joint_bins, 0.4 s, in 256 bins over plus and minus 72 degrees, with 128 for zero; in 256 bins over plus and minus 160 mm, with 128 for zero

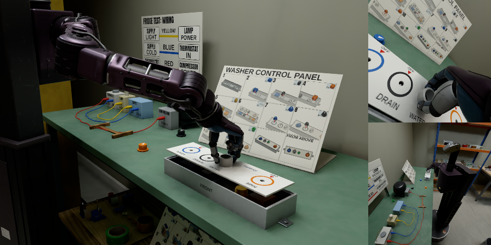R joints 100 140 -109 76 114 -45 -52, 40 -661 91, 1 -5 -100, 90 -44 3, 25, tips 16 19 104, 17 56 105, 3 58 107, -9 34 56, -18 33 50. Torso joints 709. Base. Camera -641 -969 380, 82 51 -26, 53 -85 0

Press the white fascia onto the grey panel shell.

131 129 126 127 127 130 126 34 128 128 128 128 128 128 128 128 128 128 128 128 128 128 128 128 128 128 128
